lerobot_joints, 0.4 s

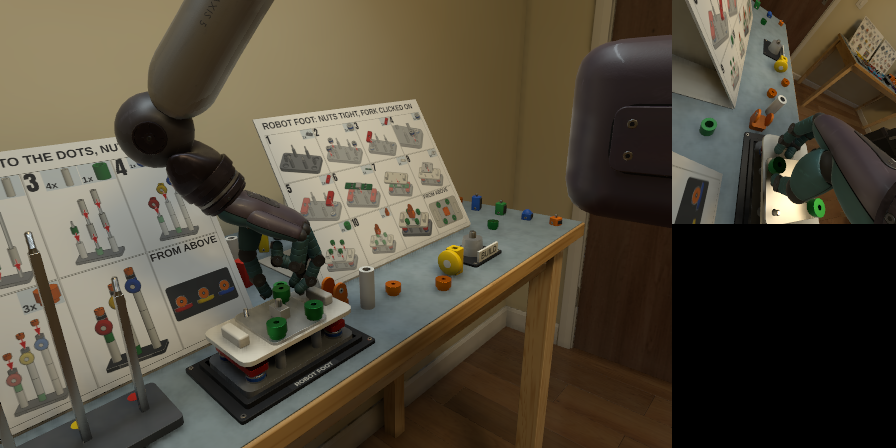R joints -8 70 25 81 130 -75 -9, 493 100 79, 0 -1 -100, -42 -91 1, 25, tips 12 26 124, 24 65 125, 5 68 125, -10 42 57, -22 41 52. Torso joints 877. Base. Camera 54 396 329, 71 -63 -31, -68 -73 -6
{"j1.pos": -7.9, "j2.pos": 69.9, "j3.pos": 24.7, "j4.pos": 80.9, "j5.pos": 130.3, "j6.pos": -74.5, "j7.pos": -9.4, "grip.pos": 26, "thumb_x.pos": 12.1, "thumb_y.pos": 25.9, "thumb_z.pos": 124.3, "index_x.pos": 24.3, "index_y.pos": 64.6, "index_z.pos": 124.8, "middle_x.pos": 5.0, "middle_y.pos": 67.8, "middle_z.pos": 125.3, "ring_x.pos": -9.6, "ring_y.pos": 41.9, "ring_z.pos": 57.0, "little_x.pos": -22.1, "little_y.pos": 41.3, "little_z.pos": 52.0, "t1.pos": 876.6, "forward.pos": 0.0, "left.pos": 0.0, "turn_left.pos": 0.0}

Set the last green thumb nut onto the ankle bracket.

{"j1.pos": -7.6, "j2.pos": 68.8, "j3.pos": 25.1, "j4.pos": 81.5, "j5.pos": 130.5, "j6.pos": -74.9, "j7.pos": -9.7, "grip.pos": 30, "thumb_x.pos": 14.9, "thumb_y.pos": 25.2, "thumb_z.pos": 124.3, "index_x.pos": 23.3, "index_y.pos": 68.8, "index_z.pos": 124.8, "middle_x.pos": 5.9, "middle_y.pos": 69.1, "middle_z.pos": 125.2, "ring_x.pos": -9.6, "ring_y.pos": 39.9, "ring_z.pos": 64.2, "little_x.pos": -22.1, "little_y.pos": 40.6, "little_z.pos": 56.8, "t1.pos": 876.6, "forward.pos": 0.2, "left.pos": 0.0, "turn_left.pos": 0.0}
